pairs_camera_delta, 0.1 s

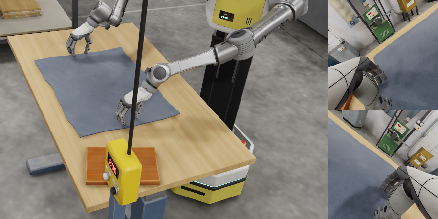R -410 -277 2162, -15 80 58, -85 19 -48, 45, tips 14 20 134, 24 82 136, 6 82 135, -11 83 131. L -144 31 1806, -15 80 58, 86 -19 48, 45, tips 14 -20 134, 24 -82 136, 6 -81 135, -11 -82 131. Camera 1143, 13 -80 -59

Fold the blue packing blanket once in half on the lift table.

R: position x=-2 y=+8 z=+6 rotation rx=-0.1 ry=+0.0 rz=+0.0 grip=+1 thumb thumb_x=+0 thumb_y=+0 thumb_z=+0 index index_x=+0 index_y=+0 index_z=+0 middle middle_x=+0 middle_y=+0 middle_z=+0 ring ring_x=+0 ring_y=+0 ring_z=+0 | L: position x=-2 y=+8 z=+7 rotation rx=-0.1 ry=+0.0 rz=+0.0 grip=+1 thumb thumb_x=+0 thumb_y=+1 thumb_z=+0 index index_x=+0 index_y=+0 index_z=+0 middle middle_x=+0 middle_y=+0 middle_z=+0 ring ring_x=+0 ring_y=+0 ring_z=+0
